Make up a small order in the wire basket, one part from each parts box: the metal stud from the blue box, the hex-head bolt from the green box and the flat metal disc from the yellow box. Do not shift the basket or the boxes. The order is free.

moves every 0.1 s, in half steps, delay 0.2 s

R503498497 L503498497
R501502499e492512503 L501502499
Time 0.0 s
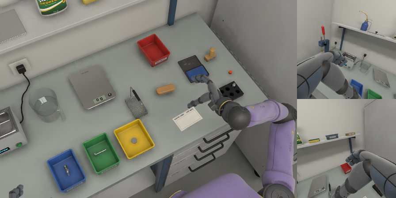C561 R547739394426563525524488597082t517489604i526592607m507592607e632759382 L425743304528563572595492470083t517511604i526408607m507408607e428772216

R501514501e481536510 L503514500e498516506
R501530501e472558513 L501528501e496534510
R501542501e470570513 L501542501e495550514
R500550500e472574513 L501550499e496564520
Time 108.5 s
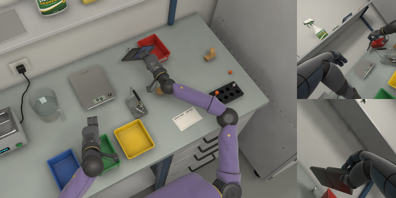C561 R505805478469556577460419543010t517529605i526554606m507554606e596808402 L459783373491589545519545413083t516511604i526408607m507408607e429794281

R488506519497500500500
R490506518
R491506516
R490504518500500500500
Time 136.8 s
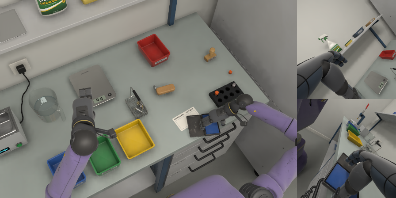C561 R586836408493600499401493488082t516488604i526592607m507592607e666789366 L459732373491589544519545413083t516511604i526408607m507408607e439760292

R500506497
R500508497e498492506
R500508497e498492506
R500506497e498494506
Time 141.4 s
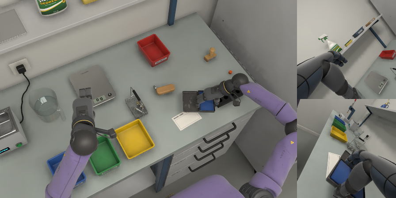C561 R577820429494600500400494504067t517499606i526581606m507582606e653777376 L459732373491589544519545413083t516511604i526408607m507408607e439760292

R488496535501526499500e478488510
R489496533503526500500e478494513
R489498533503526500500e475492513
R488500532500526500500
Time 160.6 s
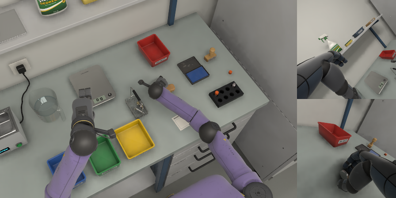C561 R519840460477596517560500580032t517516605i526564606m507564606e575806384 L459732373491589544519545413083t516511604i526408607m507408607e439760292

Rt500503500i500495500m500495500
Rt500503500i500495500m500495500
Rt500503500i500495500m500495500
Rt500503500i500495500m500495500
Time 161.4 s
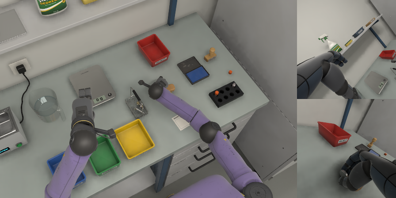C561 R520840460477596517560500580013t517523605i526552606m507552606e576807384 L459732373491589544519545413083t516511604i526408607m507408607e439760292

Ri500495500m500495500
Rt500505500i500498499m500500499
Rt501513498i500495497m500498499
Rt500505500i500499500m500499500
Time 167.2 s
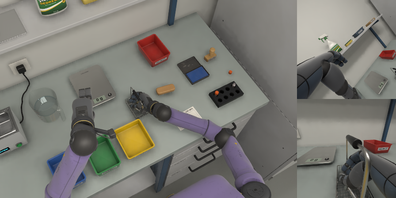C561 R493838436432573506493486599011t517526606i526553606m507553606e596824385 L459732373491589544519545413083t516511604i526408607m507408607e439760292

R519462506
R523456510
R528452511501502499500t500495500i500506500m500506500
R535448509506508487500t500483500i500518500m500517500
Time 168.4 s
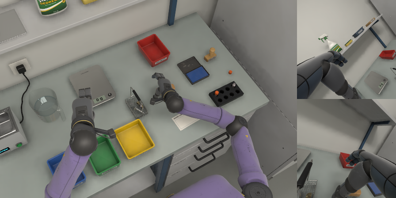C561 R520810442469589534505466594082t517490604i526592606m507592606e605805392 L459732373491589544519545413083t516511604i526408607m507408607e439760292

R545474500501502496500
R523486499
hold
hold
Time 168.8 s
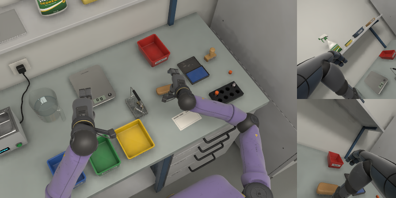C561 R535802443479590538506462592082t517489604i526592606m507592606e614800392 L459732373491589544519545413083t516511604i526408607m507408607e439760292

hold
hold
hold
hold
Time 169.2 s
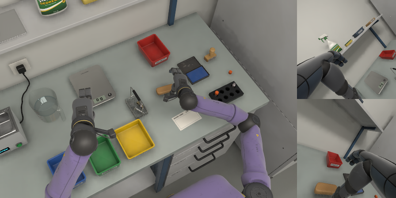C561 R536802443479590538506462592082t517489604i526592606m507592606e615800392 L459732373491589544519545413083t516511604i526408607m507408607e439760292

hold
hold
hold
hold
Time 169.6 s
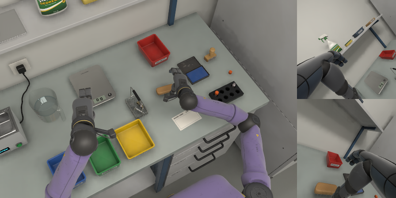C561 R536802443479590538506462592082t517489604i526592606m507592606e615800392 L459732373491589544519545413083t516511604i526408607m507408607e439760292

done
